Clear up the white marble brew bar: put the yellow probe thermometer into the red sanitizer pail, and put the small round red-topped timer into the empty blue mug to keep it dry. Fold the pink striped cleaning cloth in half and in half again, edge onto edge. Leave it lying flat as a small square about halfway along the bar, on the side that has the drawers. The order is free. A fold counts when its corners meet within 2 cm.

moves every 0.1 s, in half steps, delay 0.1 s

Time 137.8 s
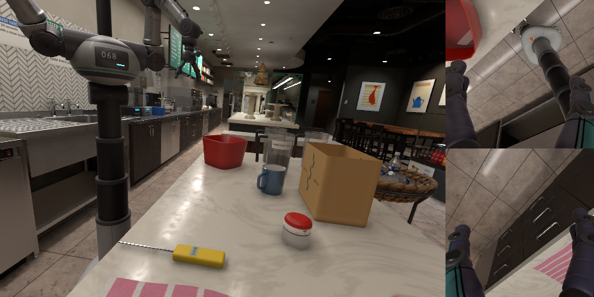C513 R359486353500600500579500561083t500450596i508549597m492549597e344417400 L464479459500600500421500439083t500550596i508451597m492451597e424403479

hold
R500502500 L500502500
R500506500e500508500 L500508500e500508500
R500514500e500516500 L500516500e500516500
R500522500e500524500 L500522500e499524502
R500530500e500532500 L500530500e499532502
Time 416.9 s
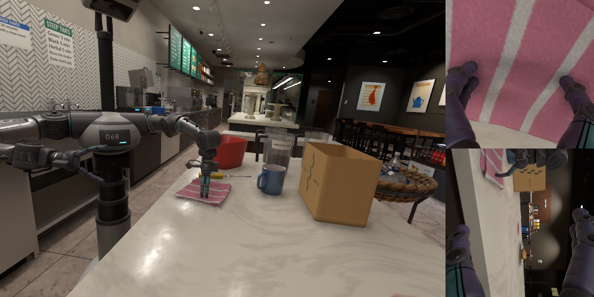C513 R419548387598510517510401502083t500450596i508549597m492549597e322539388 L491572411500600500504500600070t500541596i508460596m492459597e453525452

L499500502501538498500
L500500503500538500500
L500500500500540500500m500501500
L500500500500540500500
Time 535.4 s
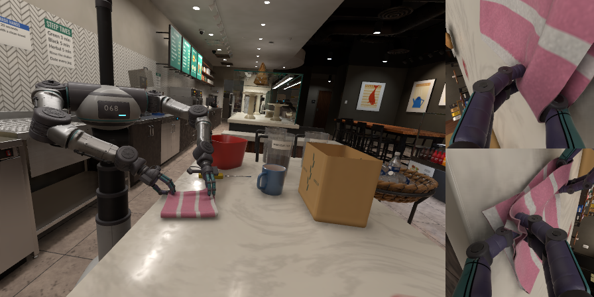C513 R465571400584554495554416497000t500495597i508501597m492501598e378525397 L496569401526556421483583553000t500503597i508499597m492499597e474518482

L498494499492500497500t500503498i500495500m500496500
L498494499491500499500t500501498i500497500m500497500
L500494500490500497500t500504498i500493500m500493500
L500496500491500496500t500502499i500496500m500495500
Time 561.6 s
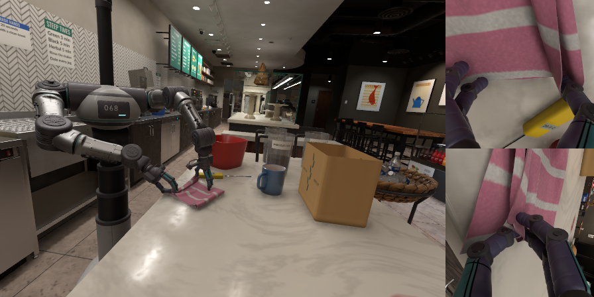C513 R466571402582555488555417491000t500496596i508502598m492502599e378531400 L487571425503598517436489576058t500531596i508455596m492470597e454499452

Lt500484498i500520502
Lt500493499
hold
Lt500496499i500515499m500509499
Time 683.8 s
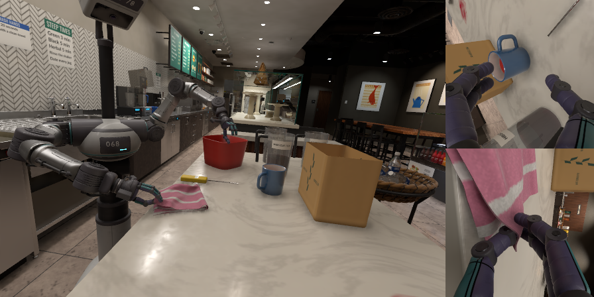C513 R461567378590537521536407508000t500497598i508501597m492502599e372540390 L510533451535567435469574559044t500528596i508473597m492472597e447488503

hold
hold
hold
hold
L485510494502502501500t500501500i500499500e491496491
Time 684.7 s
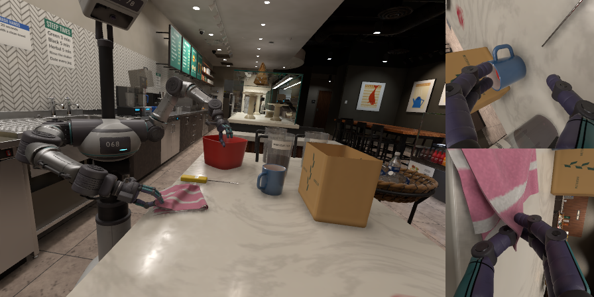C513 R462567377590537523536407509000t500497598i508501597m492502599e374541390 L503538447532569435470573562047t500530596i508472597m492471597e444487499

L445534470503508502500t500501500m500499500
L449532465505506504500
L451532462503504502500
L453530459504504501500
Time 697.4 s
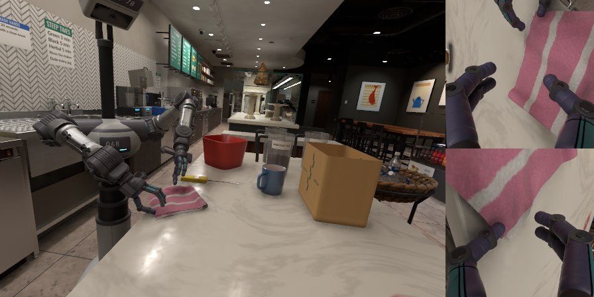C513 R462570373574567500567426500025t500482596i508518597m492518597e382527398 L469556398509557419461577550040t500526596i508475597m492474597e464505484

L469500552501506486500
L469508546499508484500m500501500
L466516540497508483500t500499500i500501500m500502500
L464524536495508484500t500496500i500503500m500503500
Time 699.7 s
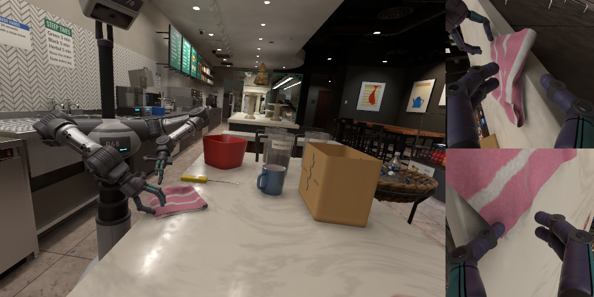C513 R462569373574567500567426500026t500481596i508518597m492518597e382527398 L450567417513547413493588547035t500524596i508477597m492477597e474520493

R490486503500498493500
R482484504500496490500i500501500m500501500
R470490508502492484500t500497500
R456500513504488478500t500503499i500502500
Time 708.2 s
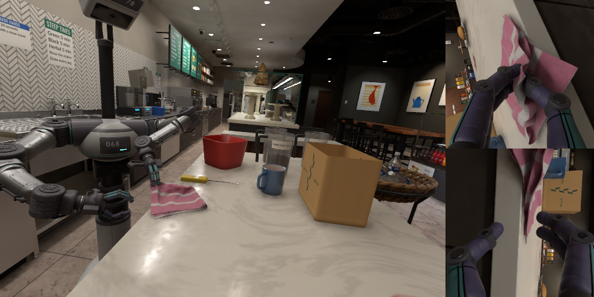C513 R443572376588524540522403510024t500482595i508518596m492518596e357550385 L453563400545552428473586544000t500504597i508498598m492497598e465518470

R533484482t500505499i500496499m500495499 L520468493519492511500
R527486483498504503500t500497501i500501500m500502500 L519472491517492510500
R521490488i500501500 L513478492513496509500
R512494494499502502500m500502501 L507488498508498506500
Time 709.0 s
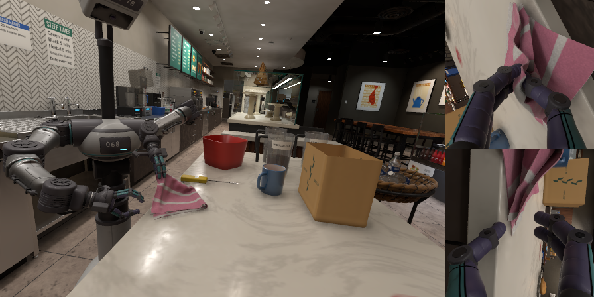C513 R449569372589527537525404510024t500482596i508517597m492517597e366547387 L457557398544565437463576553000t500504597i508498598m492497598e463513472

R501496516499498502500i500502500
R502492521t500496500i500504500m500504500
R502492524499496504500t500498500i500502500m500502500
R503492527t500496500i500504500m500504500
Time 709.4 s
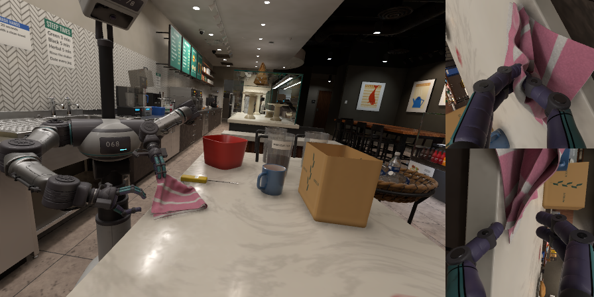C513 R450568376588529538527404511030t500479596i508520597m492520597e364546386 L457557398544565437463576553000t500504597i508498598m492497598e463513472

R506492526499496502500t500498500i500502500m500502500
R511494523499498502500t500496500i500504500m500504500
R517496517
R519498514
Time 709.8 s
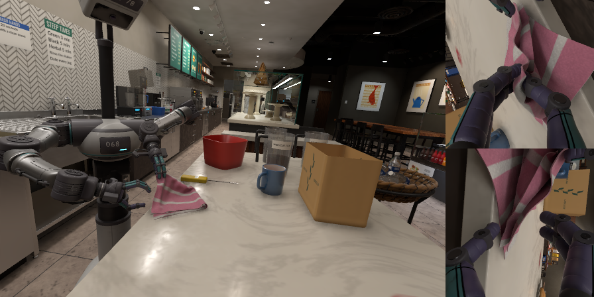C513 R452567381587531539528405513036t500476596i508523597m492523597e365544386 L457557398544564437463576553000t500504597i508498598m492497598e463513472

R521498513t500499500i500501500m500501500
R521500508
R522500504t500502500i500498500m500498500
R520500497t500503500m500497500
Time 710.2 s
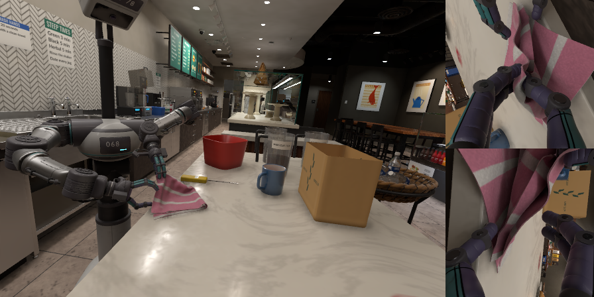C513 R456567383587531539528405513037t500475596i508524597m492524597e369544388 L457557398544564437463576553000t500504597i508498598m492497598e463513472

R516502492t500512498i500491499m500491499
R513502489t500502500i500498500m500498500
R509502491t500507499i500494499m500494499
R505500496t500497501i500501500m500502500
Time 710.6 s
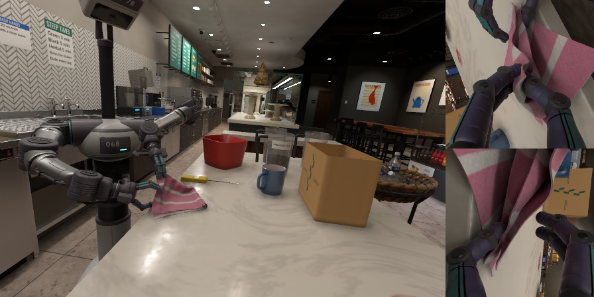C513 R459567381587531539528405512026t500481595i508519596m492519597e374545391 L457557398544564437463576553000t500504597i508498598m492497598e463513472

hold
Ri500502501
hold
Rt500501500i500499500m500499500
R498500499t500505499i500497499m500497499
R498502499t500501500i500499500m500499500
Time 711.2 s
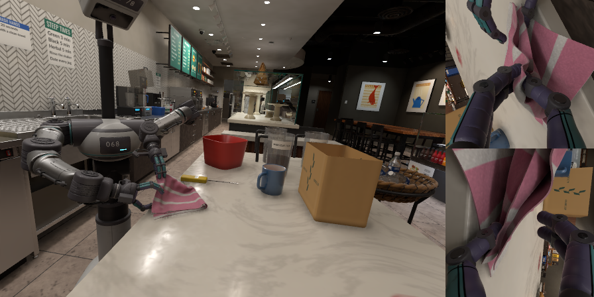C513 R460567381587531539528405513028t500480596i508519597m492520596e375545391 L457557398544564437463576553000t500504597i508498598m492497598e463513472

R500502500499500502500m500499500
R500502500t500504499i500497500m500497500
R498504499t500501500i500499500m500500501
R498504499500500503500t500504500i500496500m500497500
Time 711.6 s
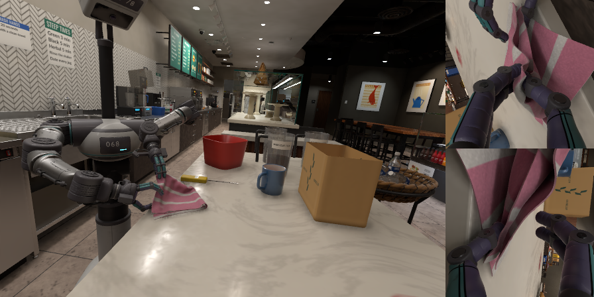C513 R459568381586531539529405513023t500483595i508518597m492518596e375546391 L457557398544564437463576553000t500504597i508498598m492497598e463513472

R498502499t500503500i500496500m500496500
R498502499t500504500i500495500m500495500
R498504499t500504500i500495500m500495500
R500504500499500502500t500504500i500495500m500496500
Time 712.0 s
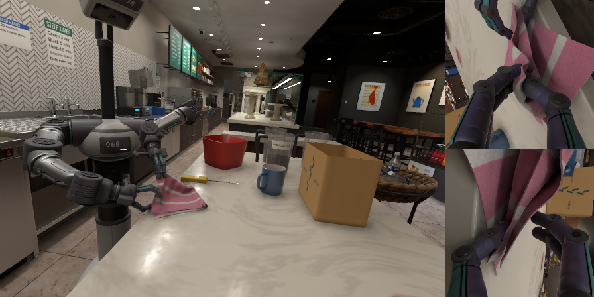C513 R459569380586533539530405513016t500487596i508513597m492514597e375546391 L457557398544564437463576553000t500504597i508498598m492497598e463513472

R500502500t500504500i500495500m500495500
R498502499t500504500i500495500m500495500
R498502499499500502500t500504500i500495500m500495500
R500502500t500504500i500495500m500495500
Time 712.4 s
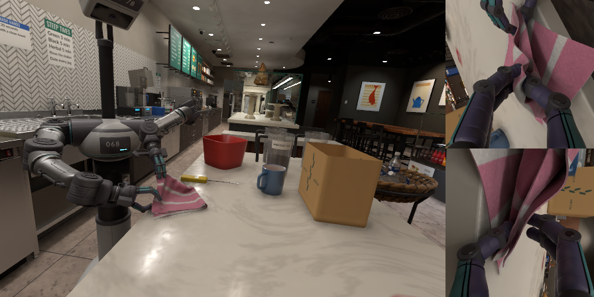C513 R459570380586533539531406513007t500491596i508509597m492510597e375546391 L457557398544564437463576553000t500504597i508498598m492497598e463513472

Rt500504500i500495500m500495500
Rt500504500i500495500m500495500
Rt500504500i500495500m500495500
Rt500505500i500494500m500494500
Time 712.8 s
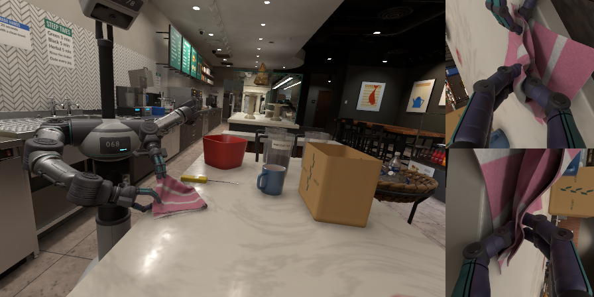C513 R459570380586534539531406514000t500494596i508504598m492504597e375546392 L457557398544564437463576553000t500504597i508498598m492497598e463513471

Rt500506500i500493499m500494500
Rt500507499m500493499
Rt500506497i500493497m500493497
R500498500t500513493i500487494m500488494
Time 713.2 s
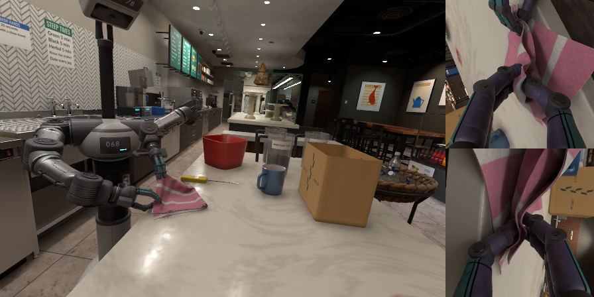C513 R459570380586534539531406514000t500495598i508504599m492503599e375546392 L457558398544564437463576553000t500504597i508498598m492497598e463513471

R506492502t500518489i500483491m500484491
R513484502499502502500t500519489i500483491
R522476504499504502500 L500498503
R526470504499506502500 L501496506
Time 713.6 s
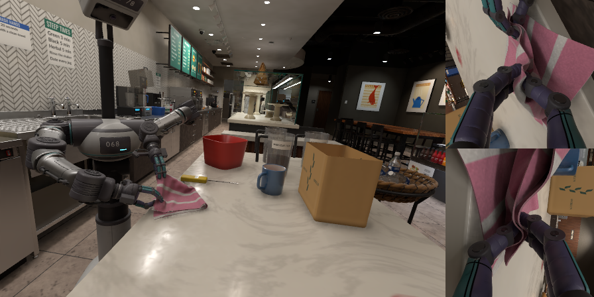C513 R461568380586535538532406514000t500495597i508502598m492502598e377545392 L457557398544564437463576553000t500504597i508498598m492497598e463513471

R528468506498508503500
R526472504499506504500 L500500503
R519482501500504503500 L496508502497500498500
R507496500 L492516501492502494500
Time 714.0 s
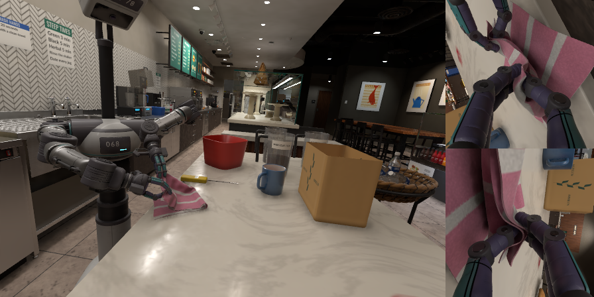C513 R467562381586537534535407513000t500496597i508502598m492502598e384541397 L457558399544564437464577552000t500504597i508498598m492497598e463513472

R495512496 L488526499489504492500
R488524493500498500500 L487530498488506493500e507526488
R486528492 L487532501491504496500e507528488
R488528493500496500500 L490532500
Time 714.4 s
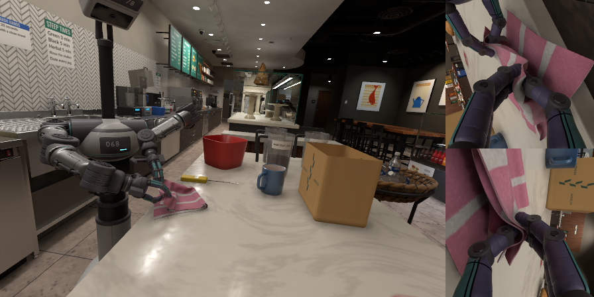C513 R466565380586537534535407513000t500496597i508502598m492502598e383543397 L455563399545557431469582548000t500504597i508498598m492497598e464516470

R488524496 L493528500
R491518496 L494520501
R494510498 L497512500
hold
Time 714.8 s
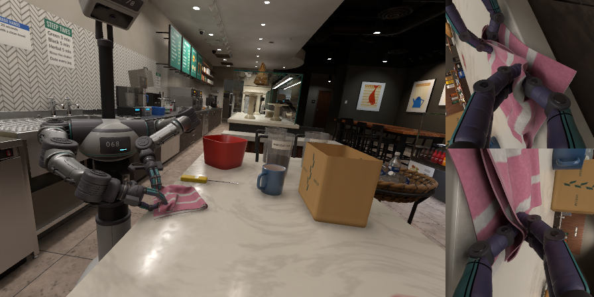C513 R463570379586537536535407514000t500496597i508502598m492502598e382546396 L453568398545556431469583547000t500504597i508498598m492497598e464520468

hold
hold
R505488504503504500500 L505488504500500503500
R510476507508508499500 L510476507500500507500
R515464511513510499500 L515464511499500512500
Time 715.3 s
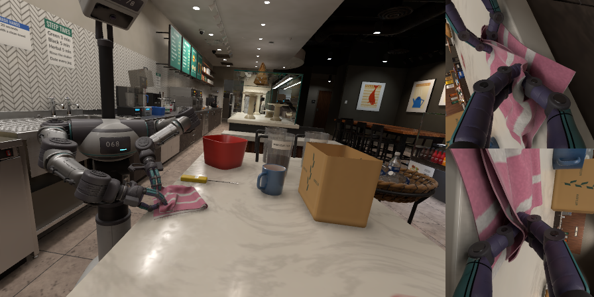C513 R464568379586537534535407511000t500496597i508502598m492502598e381544395 L454567399544557431468582547000t500504597i508498598m492497598e465519470

R516456512516514499500 L517458510498502513500
R519454514516516499500 L519456511498502516500
R519454514517516497500 L521456513498500516500
R524456515520516497500 L524458515496500512500
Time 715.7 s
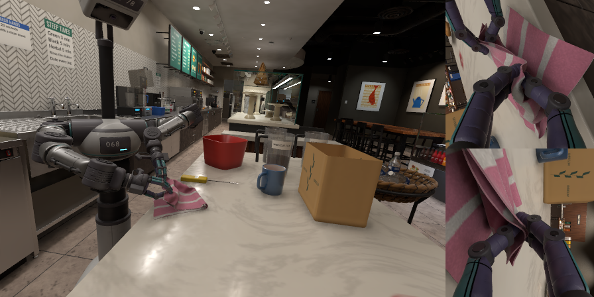C513 R468559382590533529535406497000t500496597i508502598m492502598e380539394 L458558401538560429460579546000t500504597i508498598m492497598e468515478

R527460517520516497500 L527462517495502511500
R530464520520516497500 L530468520495504511500
R532468521522516497500 L531472522493504510500
R533474522522516497500 L531476522491504509500
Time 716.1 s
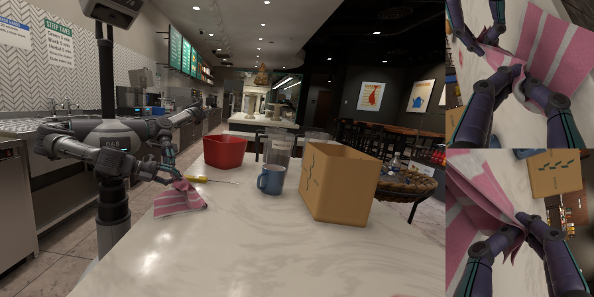C513 R474551386594527523532407479000t500496597i508501598m492501598e383535397 L463551405531560426454578544000t500504597i508498598m492497598e470514488

R533478522521516495500 L532480521491502509500e517518545
R532484524518514496500 L530484520491502506500
R531490522518514496500 L529490521489502505500
R526494519515512496500 L524492518492502504500
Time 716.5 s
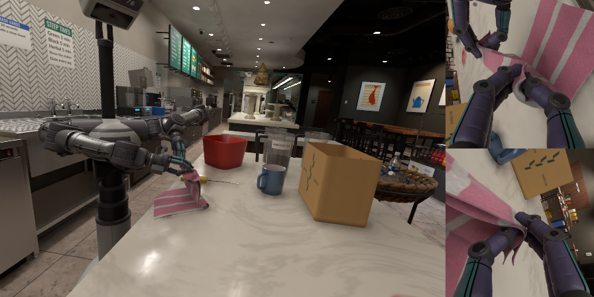C513 R481547391596522516526411463000t500496597i508501598m492501598e387534401 L470547409527556422451578539000t500504597i508498598m492497598e473518497

R521496513510510497500 L518494513495502504500
R512498507506504499500 L510496507
hold
hold
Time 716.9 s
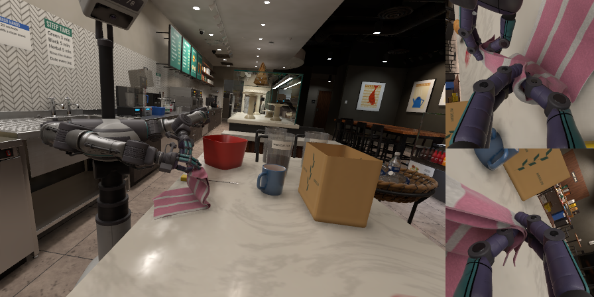C513 R485546393597520513523414455000t500496597i508501598m492501598e390535403 L473546412525554419450579537000t500504597i508498598m492497598e474519500

hold
hold
hold
R490502493493498500500 L491504496501500498500
R481508486487494501500 L481508489505498496500
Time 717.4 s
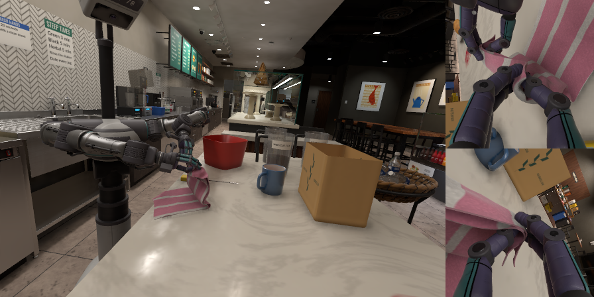C513 R484547393597520513523413457000t500496597i508501598m492501598e389535403 L473546411525554420451579537000t500504597i508498598m492497598e474519500

R473512480483488503500 L474512481509498494500
R468516476480486503500 L469514478510498493500
R466520475478484503500 L468518479509498491500
R467524478478482503500 L467522481509496491500
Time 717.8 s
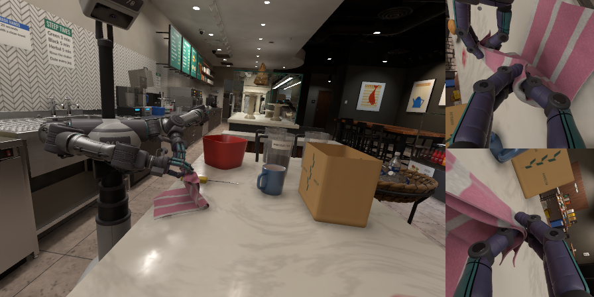C513 R478550388595524519528408472000t500496597i508501598m492501598e384536398 L467550407529558424454578542000t500504597i508498598m492497598e472516491

R470526480478482503500 L469526482507496490500
R470528480479482505500 L472528484505496489500
R473528483479482505500 L473528486504496488500
R475528484479482505500 L475528487504496488500
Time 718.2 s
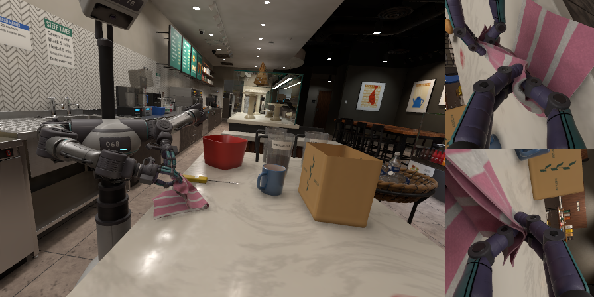C513 R471556384591530527533406491000t500496597i508501598m492501598e382539396 L461556403536559428459580544000t500504597i508498598m492497598e469515482

R478528486483486503500 L477528488505498489500
R479530487489488502500 L479528487504500491500
R481530489490490500500 L481528489501500491500
R483530490490492500500 L483528493500500493500
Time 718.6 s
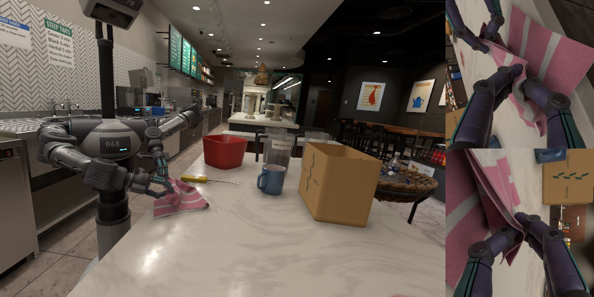C513 R467562381588534532535406503000t500496597i508501598m492501598e382541396 L457561400541558430463581546000t500504597i508498598m492497598e467516476

R483528490490492500500 L483528493500500493500e493516475
R484526491492490501500 L483526493503500492500e492518474
R486524492492492501500 L486522495503500492500
R489518495493494502500 L491516496
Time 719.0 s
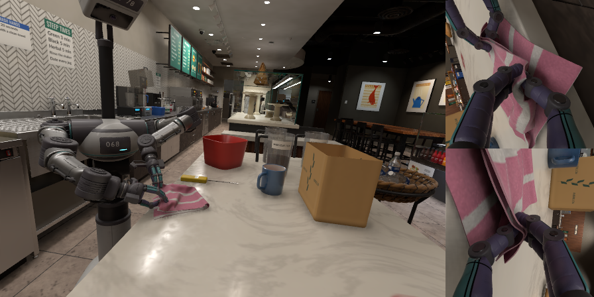C513 R464568379586536536534407511000t500496597i508501598m492501598e382545396 L454567399544557430468582547000t500504597i508498598m492497598e465519470

R492510497 L494508498500500497500
hold
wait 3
Rt500520487i500483490m500483490 L500498500t500483490m500514493
Rt500528477i500476483m500475483 L500498497t500486492i500512494m500511494
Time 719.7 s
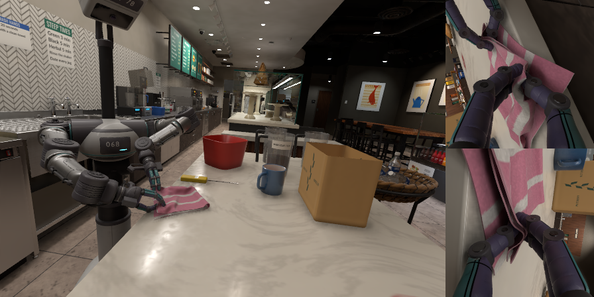C513 R463570378585538537535407514000t500496597i508501598m492501598e383546397 L453569398545556430470583547000t500504597i508498598m492497598e464520467

Rt500532469i500472477m500471477 L500498497t500496496i500503497m500504497
L500498497t500498499i500501499m500502499
Ri500472477 L501496496t500502499i500496499m500498499
L499496494t500500499i500498499m500500499
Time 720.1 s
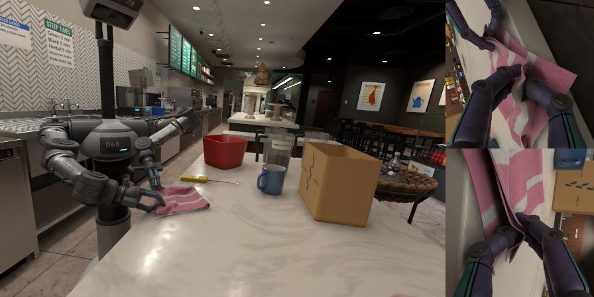C513 R463570378585538537535407514000t500496597i508500598m492501598e383546397 L453568397545556430470583547000t500505597i508497598m492496598e464520467

L499496494t500504499i500495498m500497499
Lt500501499i500498499m500499499
L500498497t500505499i500496500m500496499
L500498497t500502500m500498500
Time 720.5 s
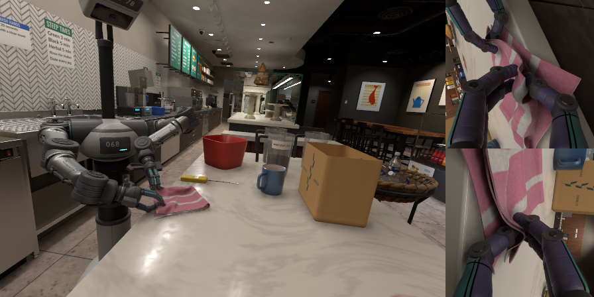C513 R463570378585538537535407514000t500497597i508500598m492501598e383546397 L453568396545556430470583547003t500507595i508494596m492494596e464520467

L494498501t500505501i500495501m500495501
L488498506t500502501i500497501m500497501
R497500498498500499500 L480500510t500505500i500494500m500494500
R496500495 L476500510t500501500i500498500m500498500
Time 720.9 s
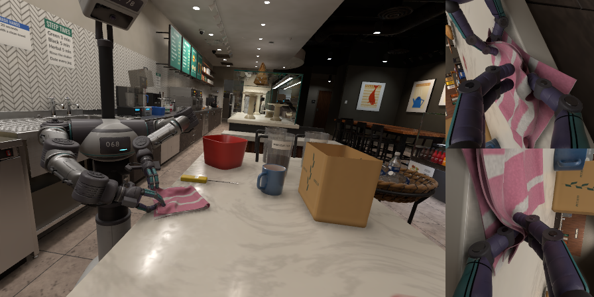C513 R463570378585537537535407514000t500497597i508500598m492501598e383546397 L451567397545556430470583547010t500511596i508490597m492490597e463520466

R496498495t500525479i500479484m500478484 L471498513t500504500i500496500m500496500
R498496499t500514492i500491493m500490493 L468496516t500501500i500499500m500499500
R502496501t500499499i500504499m500503499 L467492521t500505500i500495500m500495500
R502496501t500501500i500501499m500500499 L466488522t500501500i500499500m500499500
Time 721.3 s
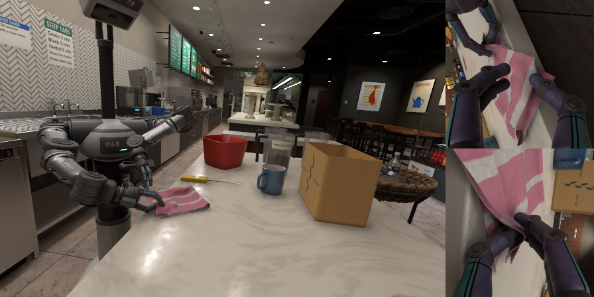C513 R462570378585537536534407515000t500497596i508502598m492503598e383546397 L444567400545556430470583547017t500514596i508486597m492486597e461518464

R502494501t500497500i500504499m500503499 L466484527t500504500i500496500m500496500
R502494501t500498500i500501499m500501499 L466480530t500501500i500499500m500499500
R502494501t500495499i500505498m500504498 L471476533t500505500i500495500m500495500e494484505
Rt500498499i500502499m500501499 L475470534t500501500i500499500m500499500e496482509
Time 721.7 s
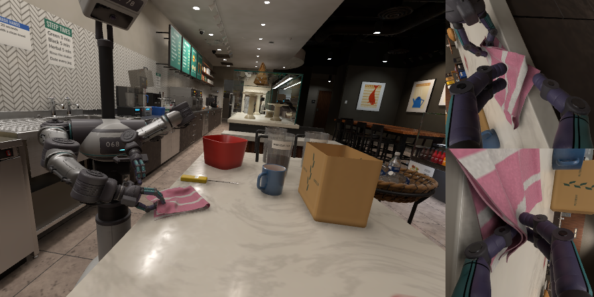C513 R463569378585537536534407515000t500494596i508505596m492505596e383546397 L437563406545556430470583547023t500518596i508483597m492483597e459514464

R500496503t500496500i500504500m500504500 L482470529t500504500i500496500m500496500
L486476522t500505500i500495500m500495500
R494498498t500495501i500505501m500506501 L492486514
R488498493t500498500i500502500m500503500 Lt500503500
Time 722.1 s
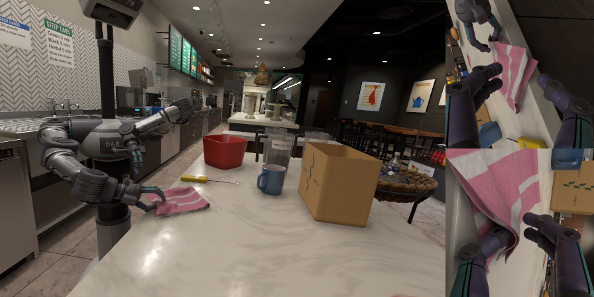C513 R462568378585537536534407515008t500490596i508509596m492509596e382545396 L434558411545556430470583547033t500522596i508479597m492479597e458511467

R481498489t500495500i500505500m500505500
R478498486t500499500i500502500m500501500
R475498487t500496500i500505500m500504500
R473498486t500498500i500502500m500502500
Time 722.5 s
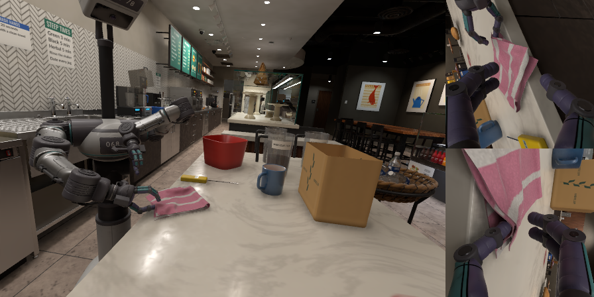C513 R459568375585537536534407515015t500487596i508512596m492512596e379544394 L434558411545556430470583547035t500523596i508477597m492477597e458511467

R472496484t500495500i500505500m500505500
R473492483t500499500i500501500m500502500
R477490483t500497500i500504500m500504500
R481492486t500498500
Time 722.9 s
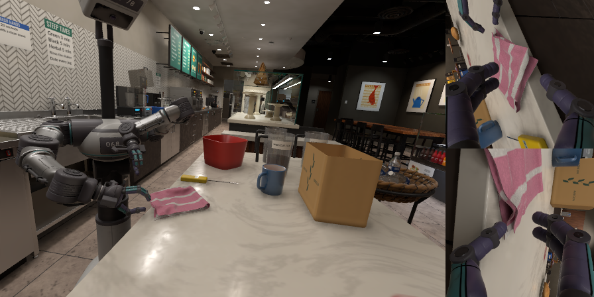C513 R453567371585537536534407515022t500483596i508516597m492516597e372543390 L434558411545556430470583547035t500523596i508477597m492477597e458511467

R489494492i500502500
hold
hold
hold
R507496500503508502500t500499500i500501500 L504512491498498499500
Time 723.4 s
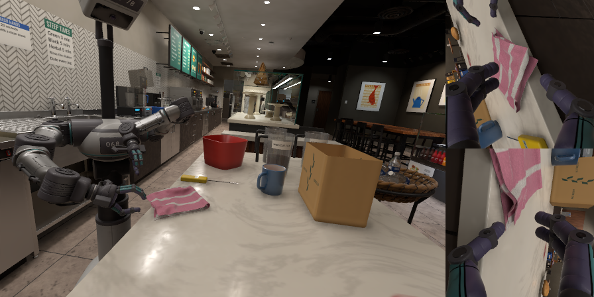C513 R451566370585537536534407515026t500481596i508518597m492518597e372543389 L434558411545556430470583547035t500523596i508477597m492477597e458511467

R517490500507516508500t500498500i500502500m500501500 L509526481497496498500
R526486499509522511500 L513538472495494496500
R531484498511526513500m500502500 L516544467495492496500
R533488499512528511500 L518544466494492495500
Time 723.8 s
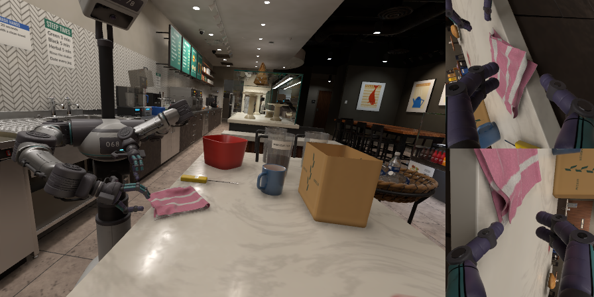C513 R455564370587541528541409505028t500480596i508520597m492519597e373539390 L436564407548553431470585544035t500523596i508477597m492477597e457516461

R534492500512528511500 L519538467494494495500
R536498504512526511500 L524528470
R535504506512524511500 L527520473t500499500i500501500m500501500
R528510506510520510500 L529512474
